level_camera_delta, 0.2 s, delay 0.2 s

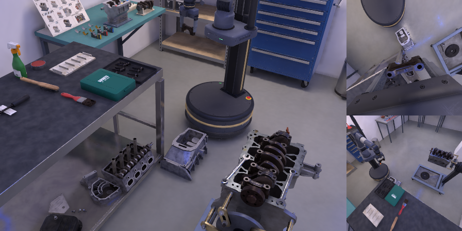R 102 782 1938, 0 100 0, 71 0 -71, 95. Base. Camera 1864, 1 60 80, 100 -2 0

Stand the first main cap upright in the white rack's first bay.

R499499501500500500490 B530391479
